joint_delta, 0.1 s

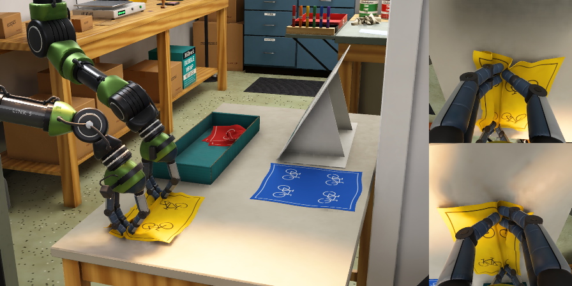R joints -23 -8 84 -21 -40 -147, 435 -95 18, -1 0 -100, -100 -4 1, 0, tips 0 -9 146, 12 5 147, -12 3 147. L joints -25 -8 84 -25 -43 -139, 428 90 18, -1 -1 -100, 100 4 -1, 0, tips 0 10 146, 12 -3 147, -12 -3 147. Torso joints 795. Base. Camera 1006 -1127 621, -32 89 -34, 94 33 -1

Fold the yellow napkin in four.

R500501496500500500500t500510496i500493497m500492497 L501501495500502501501t500492497i500504498m500507497 B500500500
